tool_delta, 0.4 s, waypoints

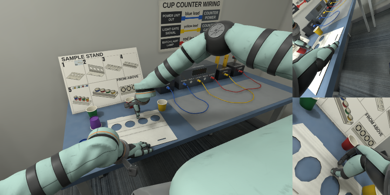R -59 430 564, 0 100 -2, -35 2 94, 7, tips 18 24 105, 15 49 101, 5 38 53. L -46 447 299, 9 99 -9, -42 -4 -91, 24, tips 47 -87 62, 22 -120 81, 4 -128 86. Base. Camera 444, -2 51 86, 100 4 0

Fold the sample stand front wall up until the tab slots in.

R500504503500500500526t494481489i498519492m500497508 L495499506496501498486t500500500i500500500m491509509 B500500500
